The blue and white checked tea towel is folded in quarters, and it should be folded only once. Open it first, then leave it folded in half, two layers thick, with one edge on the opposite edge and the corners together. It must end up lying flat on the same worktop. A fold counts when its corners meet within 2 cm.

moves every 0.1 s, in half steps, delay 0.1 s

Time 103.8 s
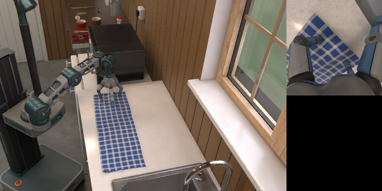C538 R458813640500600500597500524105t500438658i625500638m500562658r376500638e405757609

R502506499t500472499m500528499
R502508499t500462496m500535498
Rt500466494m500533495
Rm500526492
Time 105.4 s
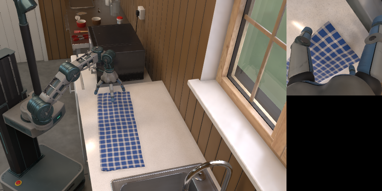C538 R458803640500600500597500524160t500406658i625500638m500593658r376500638e404747607

hold
hold
hold
Re495500493
Re490500485
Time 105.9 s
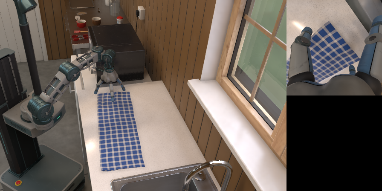C538 R458803640500600500597500524160t500406658i625500638m500594658r376500638e404747607

Re489500478
Re489502477
Re489504477
Re491502478
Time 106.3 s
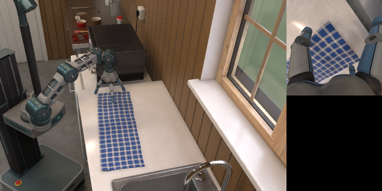C538 R458803640500600499597500524160t500406658i625500638m500594658r376500638e401746603

Re495506481
Re497508482
R502492499
R499488498
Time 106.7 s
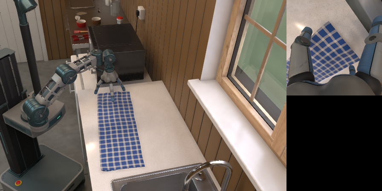C538 R458802640500600500597500524160t500406658i625500638m500594658r376500638e401746599

R497476499
R495468498
R492456495
R487448494
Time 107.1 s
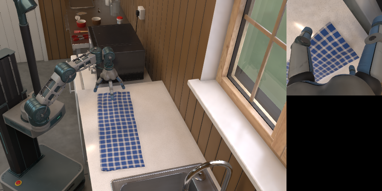C538 R457797639500600500597500524160t500406658i625500638m500594658r376500638e400743599

R482440492
R477434490
R470432488
R463432487
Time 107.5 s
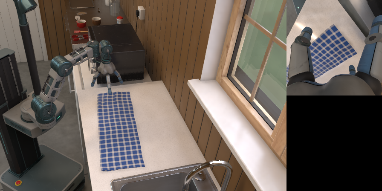C538 R453784637500600501597500524160t500406658i625500638m500594658r376500638e397731596

R453436484
R446440482
R443444479
R440448478
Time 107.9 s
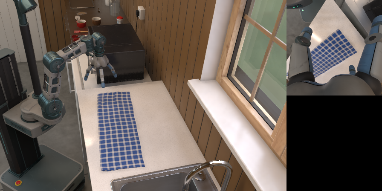C538 R443771634501600500597499524160t500406658i625500638m500594658r376500638e389722591

R436458480
R434464481
R436470480
R441476482e469492465
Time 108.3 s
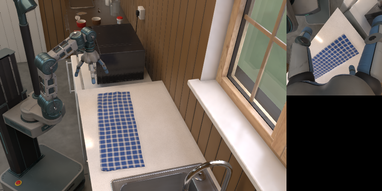C538 R430762630501600500597499524160t500406658i625500638m500594658r376500638e380720584

R447482484
R454488486
R469492491
R481494495
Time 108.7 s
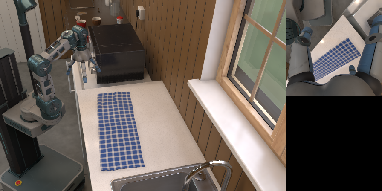C538 R419759627501600500597499524160t500406658i625500638m500594658r376500638e374719577

R490496497
hold
hold
hold
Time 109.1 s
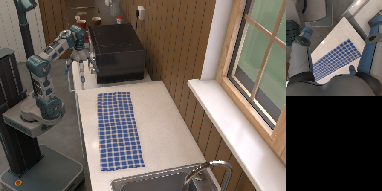C538 R417758627500600500597500524160t500406658i625500638m500594658r376500638e373719576

hold
hold
hold
hold
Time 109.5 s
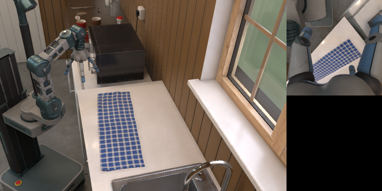C538 R417758627500600500597500524160t500406658i625500638m500594658r376500638e373719576

hold
hold
hold
hold
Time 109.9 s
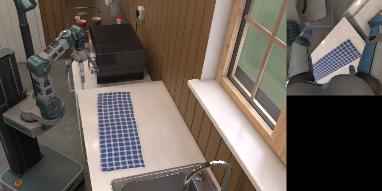C538 R417758627500600500597500524160t500406658i625500638m500594658r376500638e373719576

done
